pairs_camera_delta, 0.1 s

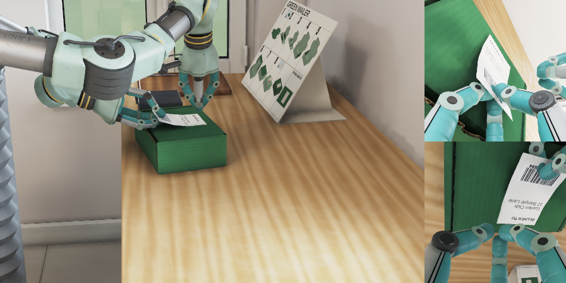R -28 -86 1514, 0 80 60, 1 -60 80, 6, tips 0 -10 147, 8 9 148, -5 10 148. L -123 -57 1563, 93 27 26, 34 -90 -27, 0, tips 0 7 146, 5 -4 146, -5 -4 146. Base. Camera 1355, 0 -94 -34

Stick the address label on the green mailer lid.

R: position x=-6 y=-2 z=+36 rotation rx=-2.3 ry=-0.5 rz=-0.1 grip=-2 thumb thumb_x=+0 thumb_y=+0 thumb_z=+0 index index_x=-2 index_y=-1 index_z=-1 middle middle_x=+2 middle_y=-1 middle_z=-1 | L: position x=+0 y=+0 z=+0 grip=+10 thumb thumb_x=+0 thumb_y=-15 thumb_z=-9 index index_x=-19 index_y=+12 index_z=-15 middle middle_x=+19 middle_y=+11 middle_z=-14 | base forward=+0 left=+0 turn_left=+0.0
